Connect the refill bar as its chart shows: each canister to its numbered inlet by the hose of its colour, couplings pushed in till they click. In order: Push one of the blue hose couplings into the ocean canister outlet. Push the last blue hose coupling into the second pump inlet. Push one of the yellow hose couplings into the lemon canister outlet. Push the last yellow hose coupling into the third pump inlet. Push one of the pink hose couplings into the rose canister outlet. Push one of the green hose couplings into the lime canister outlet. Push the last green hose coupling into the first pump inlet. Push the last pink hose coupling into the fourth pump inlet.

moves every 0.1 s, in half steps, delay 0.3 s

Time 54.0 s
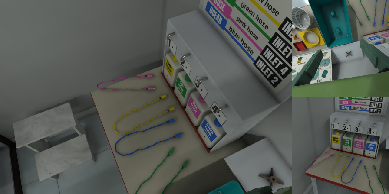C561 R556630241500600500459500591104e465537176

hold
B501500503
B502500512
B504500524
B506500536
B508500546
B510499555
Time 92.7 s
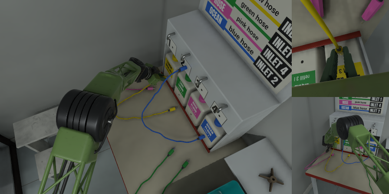C561 R522747412564571528460500592016e457633304

R514500507
R516500507
R518500509
hold
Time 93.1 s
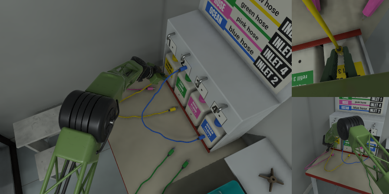C561 R524747412564572528460500592016e458634305

hold
hold
R493492482502504499516
R476484458502510499500
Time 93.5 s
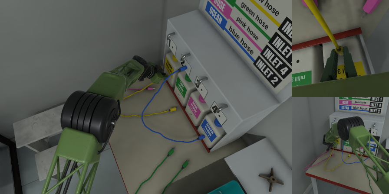C561 R525747413564572528460500592016e458635305

R451470431500516500500
R439468416500520500500
R440468407500524500500
R451472403498524501500
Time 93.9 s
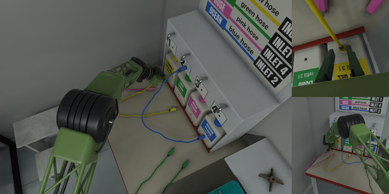C561 R521744405565572524466499594032e455627302

R481486401498518501500
R518498402497512500500
R550514413
R564520427
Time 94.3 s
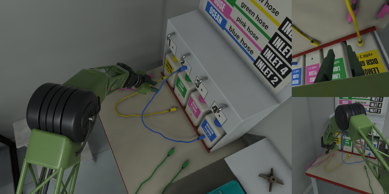C561 R511739385568572515480499598032e449611296

R558518442498502501500
R542516460
R522510479
hold
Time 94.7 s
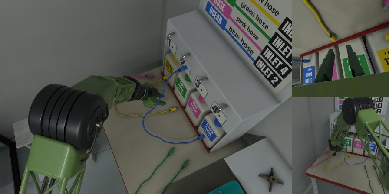C561 R523742369568572512483500598032e458607292

hold
hold
hold
hold
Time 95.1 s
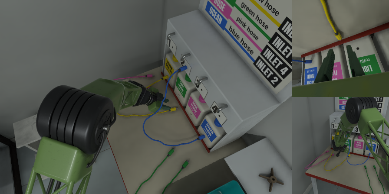C561 R525743366568572512483500599032e460607291

R514520501502494499500
R528540503502490499500
R534552503500488500500
R529546504502488499500
R521542504
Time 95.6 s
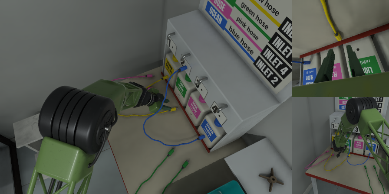C561 R528748367568572514480500598032e462610292

R515536503
R508522501
R503512500
hold
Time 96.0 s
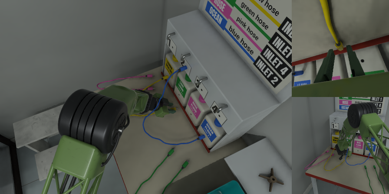C561 R533757367568571518475499597032e467617294

R500500500
R500500500500500500468
hold
hold
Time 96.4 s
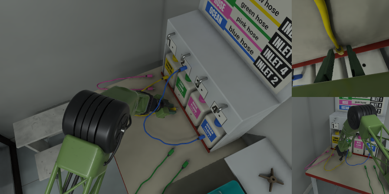C561 R534758367568571518474499597032e468618294

hold
hold
hold
hold
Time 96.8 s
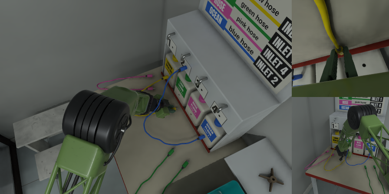C561 R534758368568571518474499597016e468618294

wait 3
R491476502
R479450506500498500500
R457438523
R439444542498498501500
R425444554498496501500
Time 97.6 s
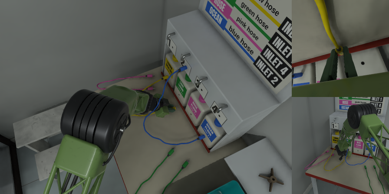C561 R532753368568571519474499597016e466614293

R422438553500496500500
R424430546500494500500
R427426531500494500500
R441414504500496500500
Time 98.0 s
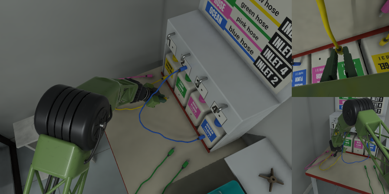C561 R517740378567571520472499596016e454607293

R449406482500496500500
R464402465500496500500
R472402456498496501500
R485408447498496501500
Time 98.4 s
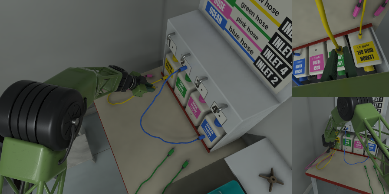C561 R503722380566571523468500595016e444594287

R502412439498496501500
R528422433498496501500
R548432430500496500500
R563444428500496500500
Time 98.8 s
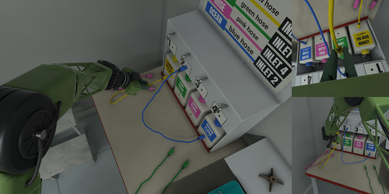C561 R500702369565571525464500593016e441575273

R570452430498496501500
R583462440498496501500
R593474455
R598498484500498500500
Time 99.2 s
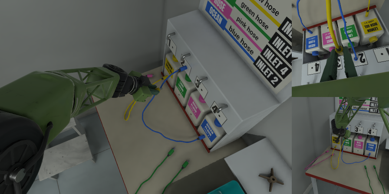C561 R512689354564572527461500592016e447563258

R597518508
R582526521
R556518518
R529508510
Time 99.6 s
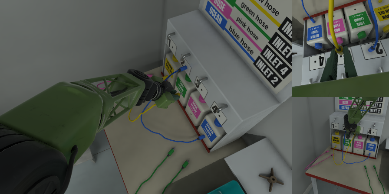C561 R533687349563572528460500592016e459563254

hold
hold
hold
R500502500
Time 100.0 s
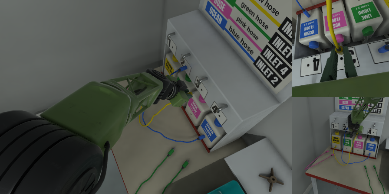C561 R541690352564572528460500592016e464567256

hold
hold
hold
hold
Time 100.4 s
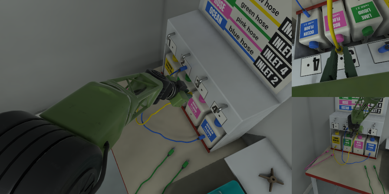C561 R541690352564572528460500592016e464567256

hold
hold
hold
R511494501
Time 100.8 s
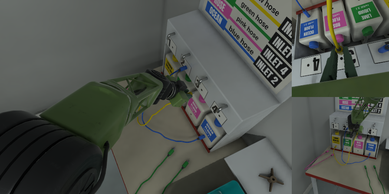C561 R541690352564572528460500592016e464567256

R523486499502500499500
R524486498
R518490500502500499500
R514494501
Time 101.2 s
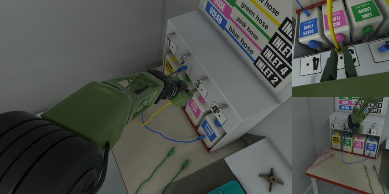C561 R543689352564572528460500592016e465567256

R510496502
R504498502
R501500502
hold
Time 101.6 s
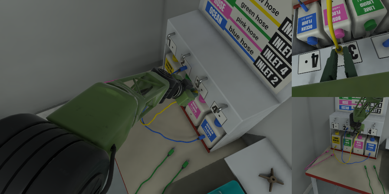C561 R546687352564571529460499592016e466567255

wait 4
R501500502
R504500502
R508502504
R509502505
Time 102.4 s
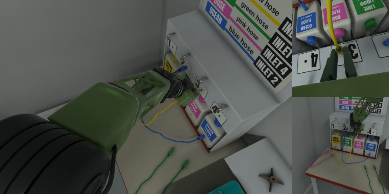C561 R547687352564571529460499592016e466567255

R511500507
R512500505
R515502506
R514500507
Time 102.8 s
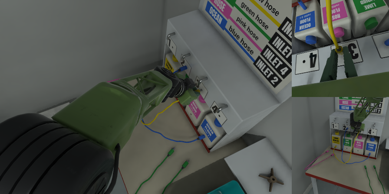C561 R548687353564571529460499592016e467568256

R514500507
R516500507
R514500507
hold
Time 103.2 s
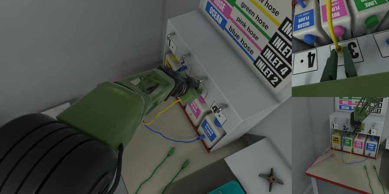C561 R550687354564571528460500592016e469569256

hold
R505500503
R501502502500500497514
R501502502500500497513
hold
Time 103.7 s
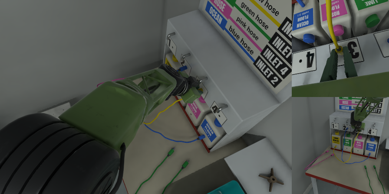C561 R551687354564572528460500592016e469569256

hold
R496496498
R481482492
R461468490500500500503
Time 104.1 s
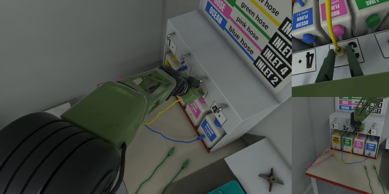C561 R551687354565571528460500592029e469570257

R444470510501504502500
R434484536500508503500
R425498556498510501500
R419500566498512501500
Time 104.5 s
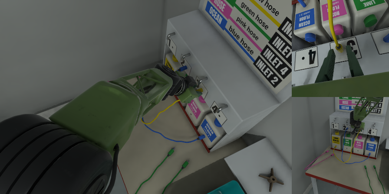C561 R545683353565571529460500592032e464566255

R416504574500512503500
R417510575500512503500
R419514574500512503500
R420524573500512503500
